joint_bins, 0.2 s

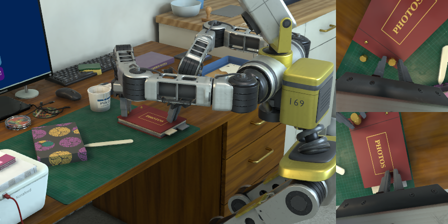R joints 94 -1 -95 104 -105 92 -66, 363 75 41, 34 -5 -94, -15 -99 0, 10. L joints 91 23 -91 74 91 -90 -113, 529 110 44, 0 0 -100, -28 96 0, 31. Torso joints 232. Base. Camera -524 1561 843, 47 -78 -41, -86 -52 -1

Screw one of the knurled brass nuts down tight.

127 128 127 128 127 128 128 23 129 128 125 128 130 130 212 72 129 128 128 128
